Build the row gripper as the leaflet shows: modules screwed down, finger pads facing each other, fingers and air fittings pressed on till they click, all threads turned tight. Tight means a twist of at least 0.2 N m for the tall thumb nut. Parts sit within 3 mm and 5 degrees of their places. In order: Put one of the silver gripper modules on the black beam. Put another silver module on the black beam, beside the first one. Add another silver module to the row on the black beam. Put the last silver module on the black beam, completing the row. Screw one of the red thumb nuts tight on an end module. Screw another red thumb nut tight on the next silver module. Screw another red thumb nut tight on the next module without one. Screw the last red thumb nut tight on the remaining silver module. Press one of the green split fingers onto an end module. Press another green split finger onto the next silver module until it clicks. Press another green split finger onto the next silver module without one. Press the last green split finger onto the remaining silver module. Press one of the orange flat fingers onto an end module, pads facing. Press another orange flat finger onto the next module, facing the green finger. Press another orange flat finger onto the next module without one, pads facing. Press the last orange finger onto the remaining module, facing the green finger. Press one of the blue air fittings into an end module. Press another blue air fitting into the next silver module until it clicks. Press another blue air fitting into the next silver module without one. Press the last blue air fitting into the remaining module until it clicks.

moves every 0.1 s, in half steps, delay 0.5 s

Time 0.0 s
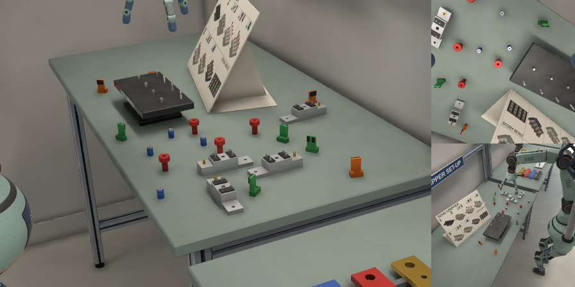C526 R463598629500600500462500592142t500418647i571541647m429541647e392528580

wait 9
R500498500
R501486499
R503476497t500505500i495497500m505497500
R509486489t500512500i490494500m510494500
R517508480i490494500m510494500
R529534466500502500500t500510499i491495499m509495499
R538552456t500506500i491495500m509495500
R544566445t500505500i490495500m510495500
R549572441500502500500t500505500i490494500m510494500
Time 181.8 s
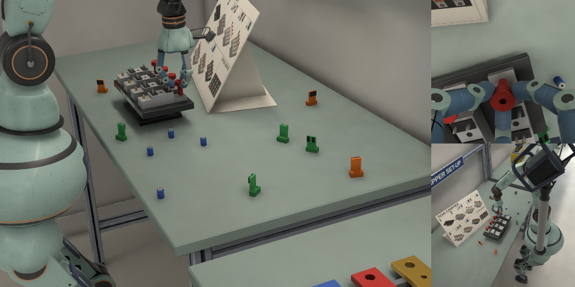C526 R468650662500600500442500419021t500482645i516509645m484509645e412527636

R500500500500494500500
R500500500500470500500
R500500500500440500500
R500500500499412499500i500500501
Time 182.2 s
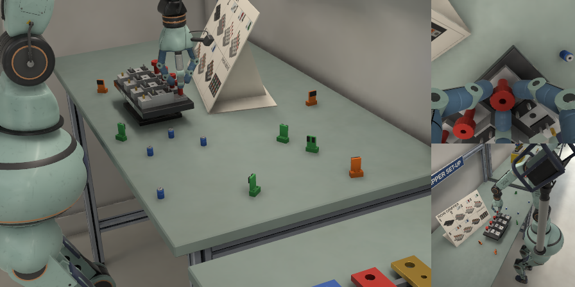C526 R468650662500600500422500438026t500479646i518510645m482511646e412527636

R500500500499394499500
R500500500500386500500
R500500500500384500500m500501500
R500500500500382500500t500499500i501501500m499501500
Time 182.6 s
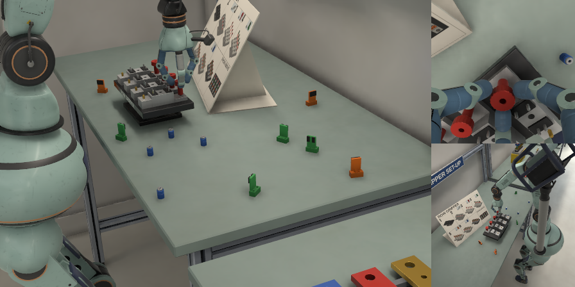C526 R468650662500600500433500426026t500479646i518510644m482510646e412527636

R500500500500384500500
R500500500500384500500t500498501i502501501m498501501
R500500500500384500500t500498501i502501501m498501501
R500500500500382500500i502501501
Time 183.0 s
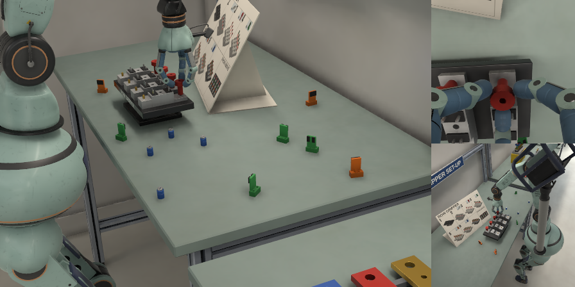C526 R468650662500600500506500400026t500479646i518510645m482510646e412527636

R500500500500384500500
R500500500500384500500t500499500
R500500500500384500500
R500500500499384499500
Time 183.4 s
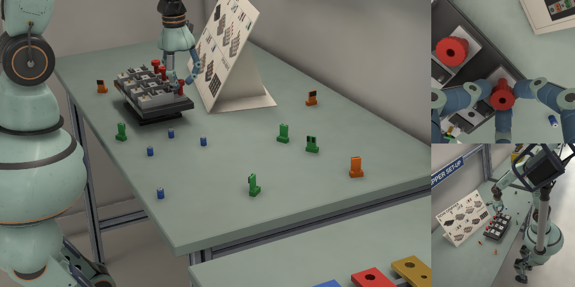C526 R468650662500600500580500440029t500477646i519511646m481511646e412527636

R500500500499382499500
R500500500499384501500
R500500500499384501500
R500500500500384500500
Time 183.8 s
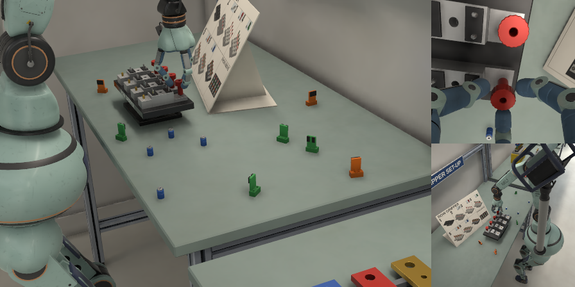C526 R468650662500600501597500523032t500476647i520512646m480512647e412527636

R500500500500382500500
R500500500500384500500
R500500500500384500500
R500500500500384500500
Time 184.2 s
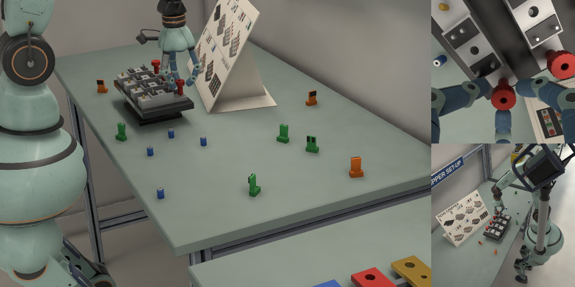C526 R468650662500600500544500590032t500475646i520512646m480512647e412527636

R500500500499382499500
R500500500499382499500
R500500500500388500500t500505500i497498500m504497500
R500500500500404500500
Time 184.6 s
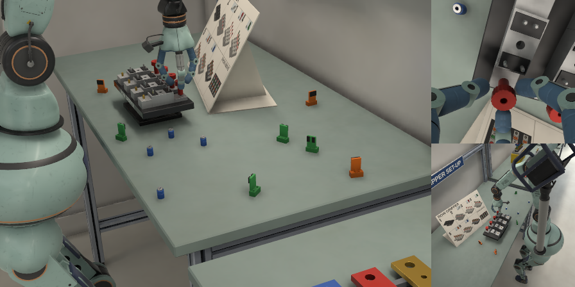C526 R468650662499600500460500592032t500475646i520512646m480512647e412527636

R500500500500424500500t500505500i496498500m504497500
R500500500500456500500t500505500i496498500m502499500
R500500500500492500500t500505500m501501499
R500500500500530500500t500501500i499499500m503499499
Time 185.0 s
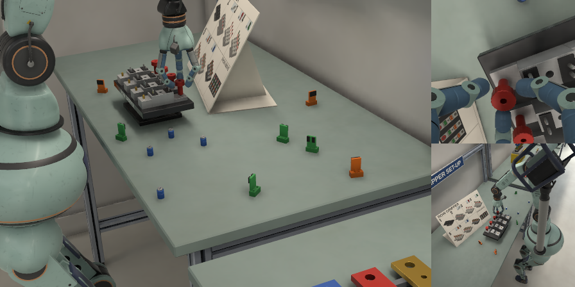C526 R468650662500600500404500527032t500476646i520512646m480512647e412527636

R499500499500562500500t500505497i493496496m510495495
R499502499500588500500t500510494i486492492m516491492
R500500500500606500500i486494493
R500500500500616500500t500511495i485494493m516490492
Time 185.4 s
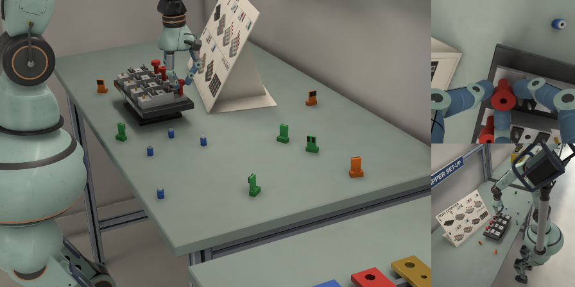C526 R468650662500600500402500482024t500481647i517510647m482509647e412527636

R500500500500618500500t500512495i483494492m517489491
R500500500500616500500t500513494i482493491m517489490
R500500500500616500500m517489490
R500500500500616500500i482494491
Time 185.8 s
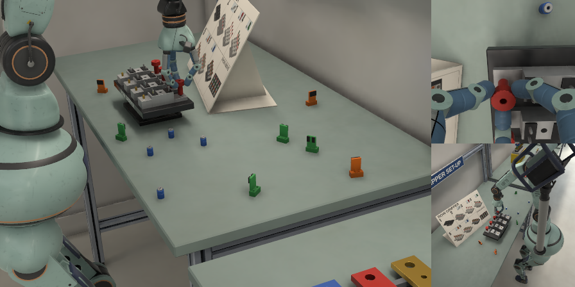C526 R468650662500600500405500532021t500482646i516508646m483510646e412527636

R500500500500616500500
R500500500501616499500
R501500501501616499500
R503500500500616500500
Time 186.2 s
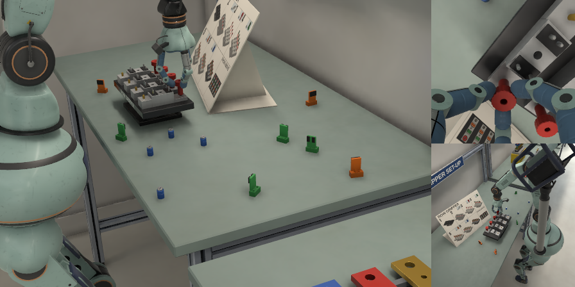C526 R468650662500600500465500594020t500483646i517508646m484509646e412527636

R503500500500616500500
R503500500500616500500
R501500499500616500500
R501500499501616499500
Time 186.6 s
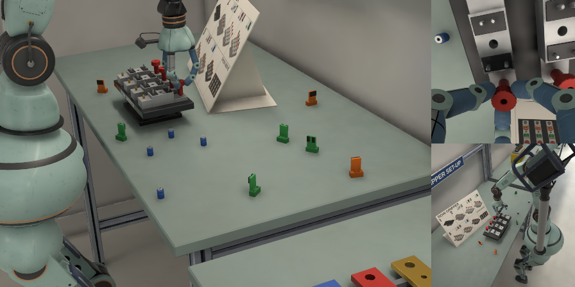C526 R468650662500600500549500587020t500483646i516508646m484509646e412527636

R501500499501616499500
R501500499500616500500i481495491m517490491
R501500499500618500500
R501500499500616500500
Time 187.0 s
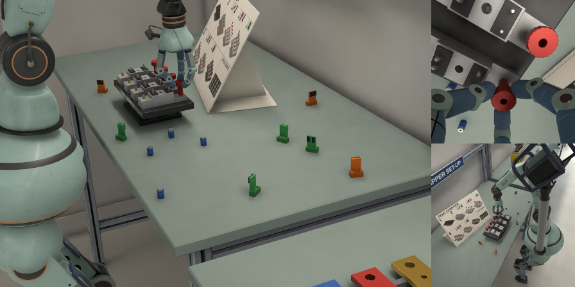C526 R468650662500600500598500519020t500483646i516508646m484508646e412527636

R501500499500618500500
R500500497500618500500
R500500497501616499500i484492491m519491490
R500500497500616500500
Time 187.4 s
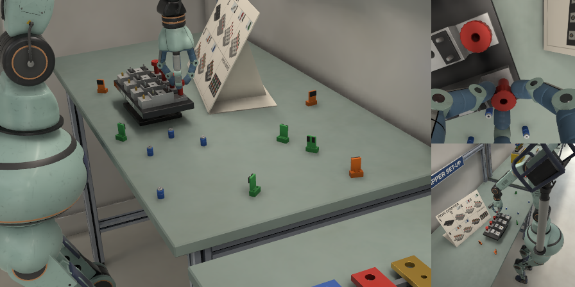C526 R468650662500600500578500437020t500483646i516509646m483508646e412527636

R499500499500614500500t500510496i488494494m514494493
R499500499500598500500t500503498i496498498m505498498
R499500499500576500500t500499500i501501500m499500500
R499500499500544500500t500497500i502502500m497501500
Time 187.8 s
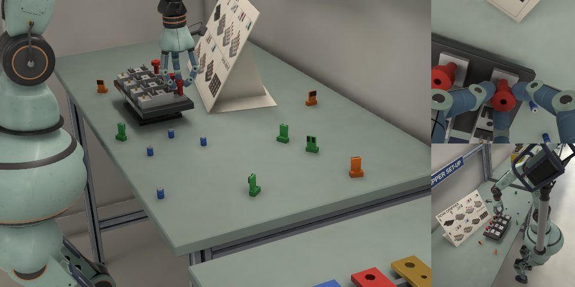C526 R468650662500600500501500400020t500483646i514510646m482507646e412527636

Rt500496500i503503500m496502500
R500500500
hold
Rt500499500i502501500m499502500
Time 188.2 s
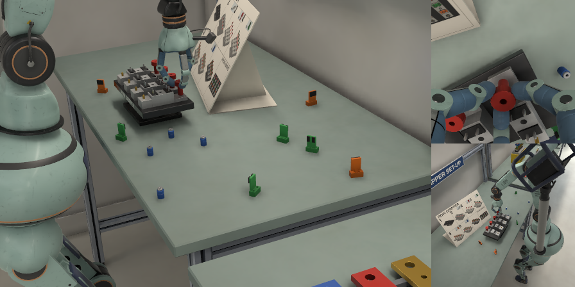C526 R468650662500600500431500428022t500481646i516509646m482508647e412527636

Rt500499500m500502500
R500500500500484500500t500499500i502500501
R500500500500456500500t500499500m501501500
R500500500500426500500
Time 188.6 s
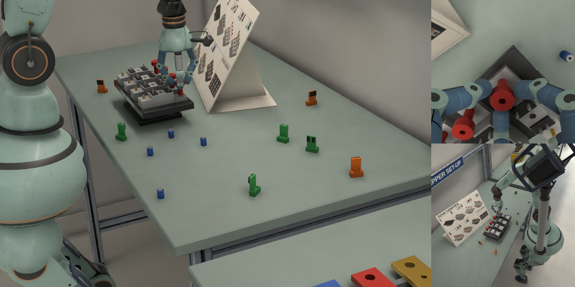C526 R468650662500600500422500437030t500477646i519512646m478510647e412527636

R500500500500402500500
R500500500500388500500
R500500500500384500500
R500500500500384500500
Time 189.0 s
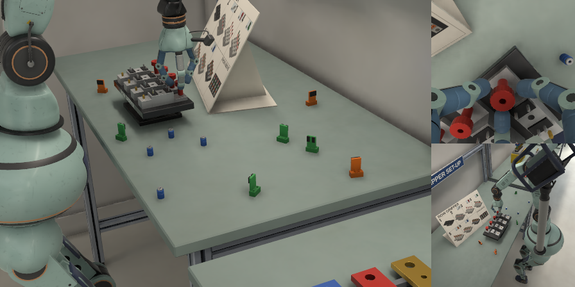C526 R468650662500600500433500426033t500476646i521513647m478512647e412527636

R500500500500382500500
R500500500500384500500
R500500500500384500500
R500500500500384500500
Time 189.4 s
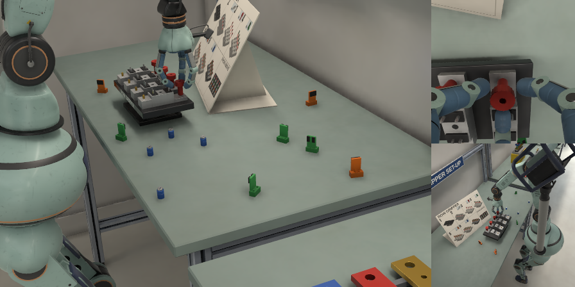C526 R468650662500600500505500400033t500476646i521512647m479512647e412527636

R500500500500384500500
R500500500500386500500
R500500500500384500500
R500500500500384500500
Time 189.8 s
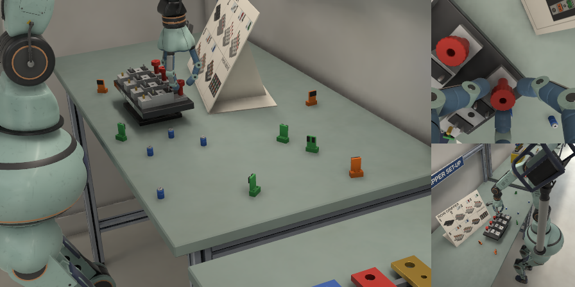C526 R468650662500600500581500441033t500476646i521512647m479512647e412527636

R500500500500384500500
R501500499500384500500
R501500499499384499500
R500500500499382499500
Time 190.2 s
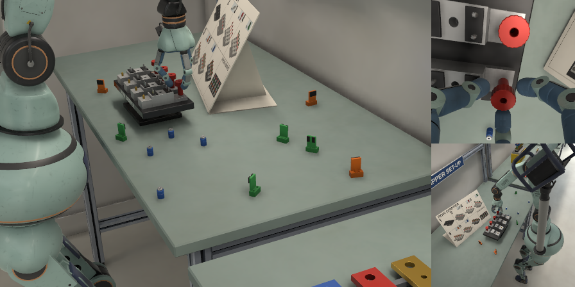C526 R468650662500600500597500524033t500476646i521512647m479512647e412527636

R499500501500384500500
R500500500500384500500
R500500500500384500500
R500500500499384499500
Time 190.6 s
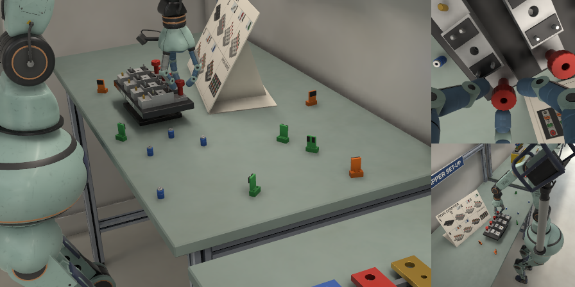C526 R468650662500600500544500590033t500476646i521512647m479512647e412527636

R500500500499384499500
R500500500500384500500
R500500500499384501500
R500500500500394500500t500504500i495497500m505498500
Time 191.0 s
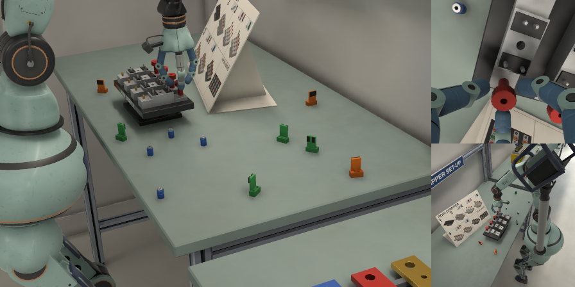C526 R468650662500600501459499591033t500476646i521512647m479512647e412527636

R500500500500410500500
R500500500500440500500t500504500i495497500m505498500
R500500500500476500500t500504500i495497500m502499500
R500500500500512500500t500504500i499499499m500500499
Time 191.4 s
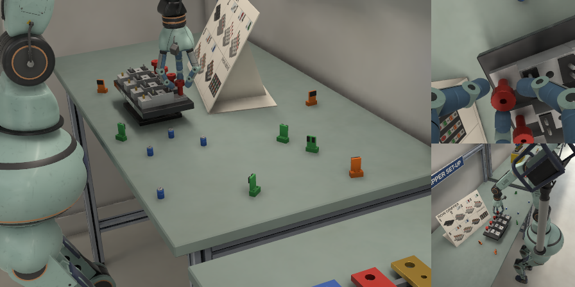C526 R468650662500600500404500528032t500476646i521512647m479512647e412527636

R500500500500544500500t500502499i496497498m504498498
R500500500500574500500t500506497i490494495m511493495
R500500500500600500500t500509495i484492492m516490492
R500500500500612500500t500511495i483493491m516489492
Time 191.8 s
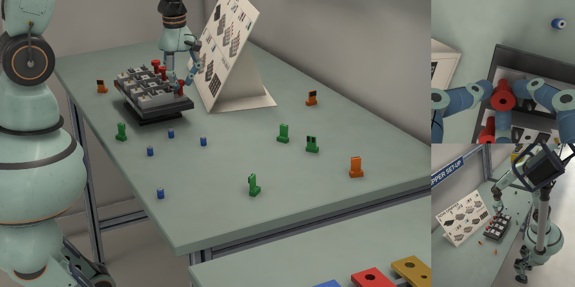C526 R468650662500600500402500482024t500480647i517510647m482510647e412527636

R500500500500614500500t500512494i482493490m516489490
R500500500500618500500i481492489m517488490
R501500499500618500500i481493490
R501500499500616500500
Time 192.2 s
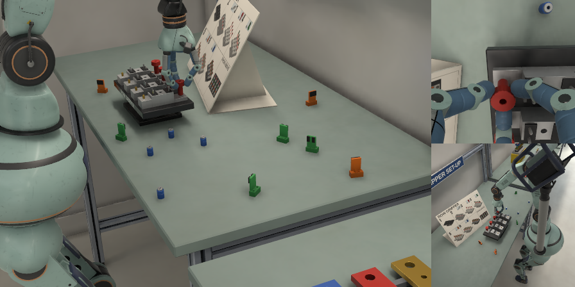C526 R468650662500600500406500533021t500482646i516508647m484510646e412527636

R501500499500616500500
R501500499500616500500
R501500499500616500500
R501500499500618500500
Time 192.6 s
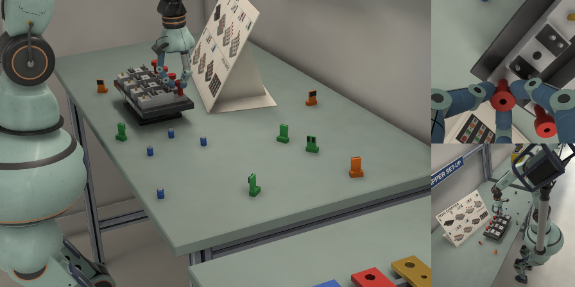C526 R468650662500600500464500593020t500482645i516508646m485510646e412527636

R501500499500616500500
R501500499500616500500
R501500499500616500500i480494490m516488491
R501500499500618500500
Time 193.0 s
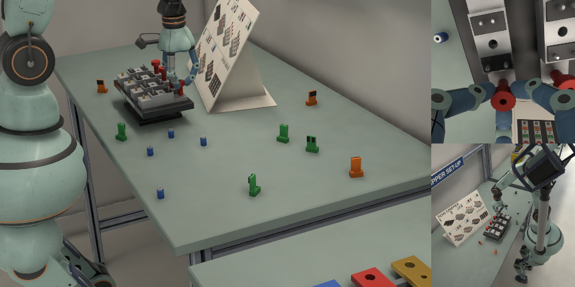C526 R468650662500600500549500587020t500482645i516508646m485510646e412527636

R500500497500618500500
R500500497500616500500
R500500497500616500500
R500500497501614499500
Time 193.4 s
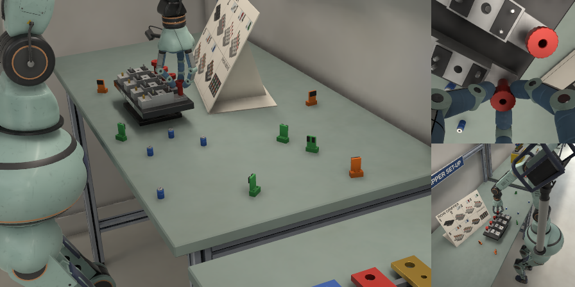C526 R468650662500600500598500519020t500482646i516508646m485510646e412527636

R499500499501614499500
R499500499500616500500
R499500499500616500500
R499500499500618500500
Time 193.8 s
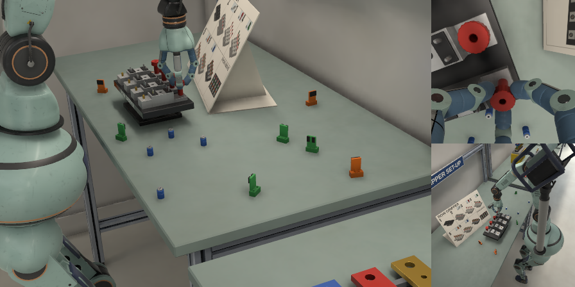C526 R468650662500600500577500436020t500482646i515508646m484509646e412527636

R500500500500618500500
R500500500500606500500t500506498i490497496m509494496
R500500500500588500500t500499500i500499500m501500500
R500500500500560500500t500498500i502501500m498501500
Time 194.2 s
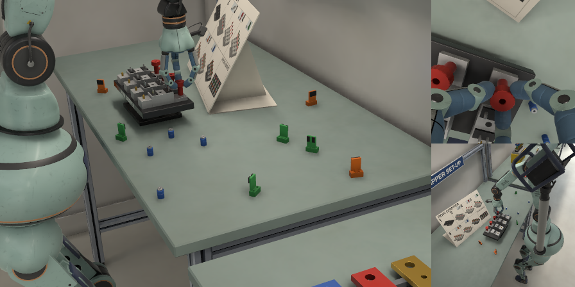C526 R468650662500600500501500400020t500482646i515508646m484509646e412527636

R500500500500528500500t500496500i503502500m497502500
Ri503503500m497501500
Rt500497500i502502500
Rt500499500i503502500m498501500
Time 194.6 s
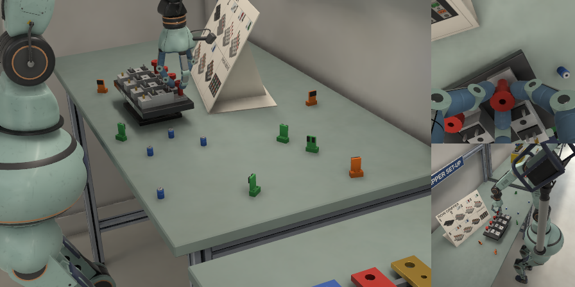C526 R468650662500600500430500428021t500481646i516508647m483509647e412527636

R500500500500484500500
R500500500500454500500t500499501
R500500500500424500500i501501500
R500500500500402500500
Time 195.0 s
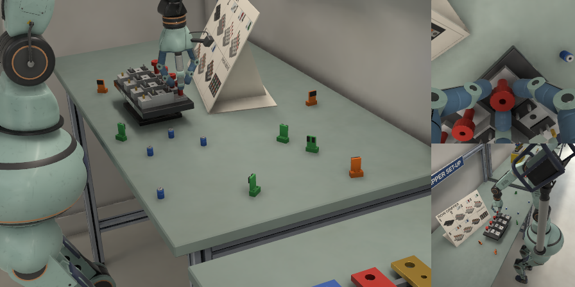C526 R468650662500600500422500437029t500477646i519510647m481511647e412527636

R500500500500388500500
R500500500500384500500m499501500
R500500500500384500500
R500500500500384500500
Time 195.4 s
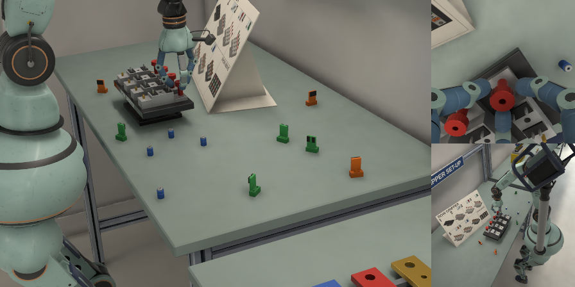C526 R468650662500600500446500416032t500476647i521512647m479512647e412527636

R500500500500384500500
R500500500500384500500
R500500500500384500500
R500500500500384500500
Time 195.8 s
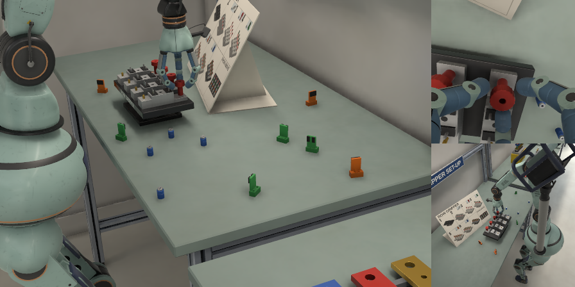C526 R468650662500600500528500404032t500476647i521512647m479512647e412527636

R500500500500384500500
R500500500500386500500
R500500500499384501500
R500500500499384501500
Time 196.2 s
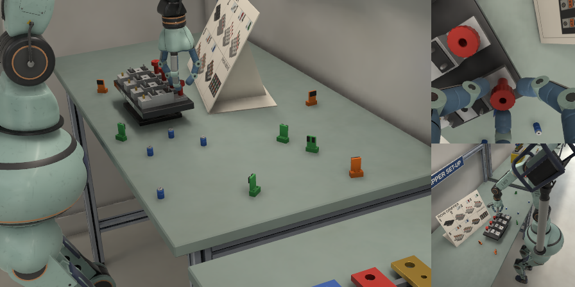C526 R468650662500600500592500460033t500476647i521512647m479512647e412527636

R500502500500382500500
R500500500500384500500
R500500500500386500500
R500500500500384500500
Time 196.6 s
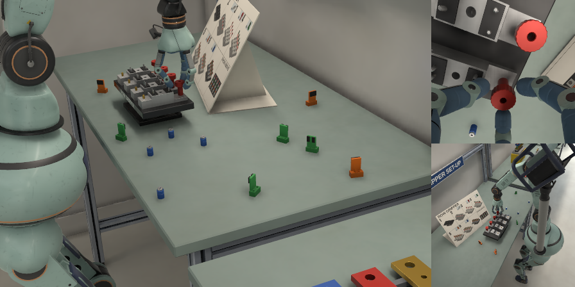C526 R468650662500600500590500544033t500476647i521512647m479512647e412527636

R500500500500384500500
R500500500500384500500
R500500500499384499500
R500500500499384499500
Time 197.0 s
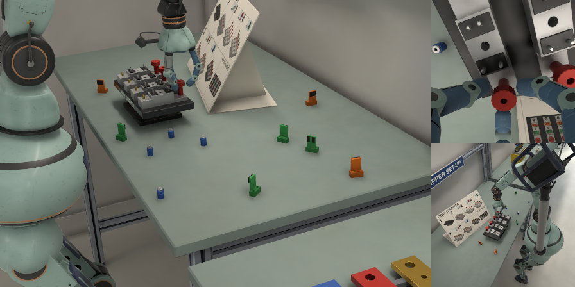C526 R468650662500600500523500597033t500476647i521512647m479512647e412527636

R500500500500384500500
R500500500500384500500
R500500500500394500500t500506500i496498500m505497500
R500500500500410500500
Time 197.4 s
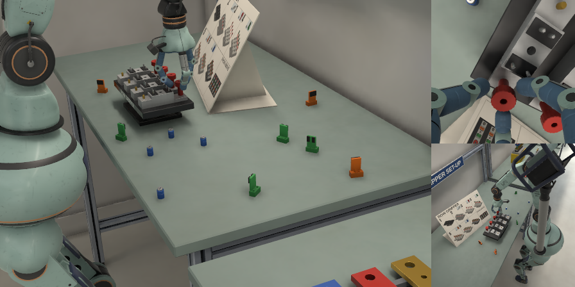C526 R468650662500600500441500580033t500476647i520512646m479512647e412527636

R500500500500440500500t500506500i496497500
R500500500500474500500t500506500i496497500m505497500
R500500500500512500500t500501499i496497500m501500499
R500500500500546500500t500504498i497498498m504498498
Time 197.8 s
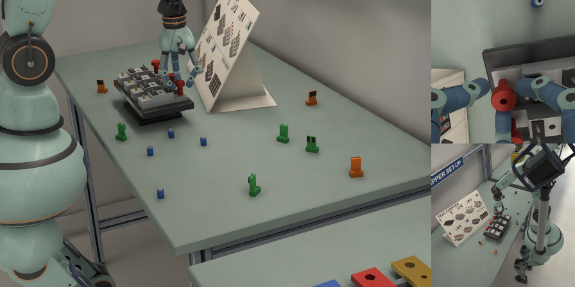C526 R468650662500600500400500509031t500477647i520512647m479512647e412527636

R499500499500576500500t500509496i490495495m511494495
R500500500500600500500t500512495i487494493m514491493
R500500500500612500500t500512494i486494493
R500500500500616500500t500513494i485493492m515490492
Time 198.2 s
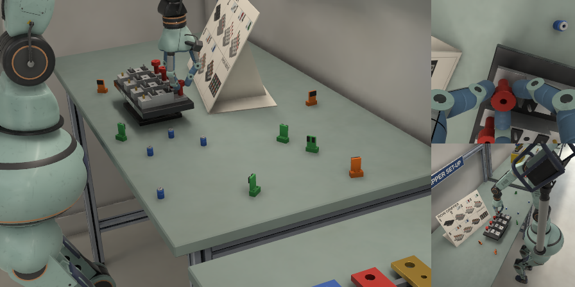C526 R468650662500600500401500486023t500482648i517509647m483510647e412527636

R500500500500616500500t500514493i483492490m516489490
R500500500500614500500t500514493i482491490m517488490
R500500500500616500500
R500500500500618500500
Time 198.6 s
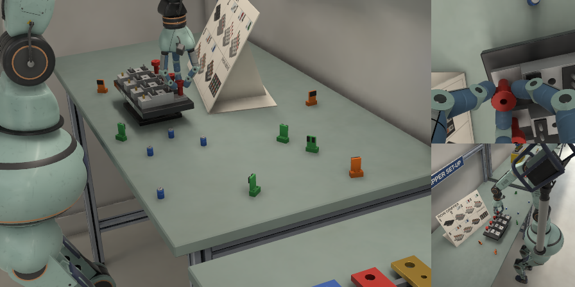C526 R468651662500600500415500552020t500483647i516509646m484510647e412527636

R500500500500618500500
R501500501500618500500
R501500501500616500500
R501500499501616499500
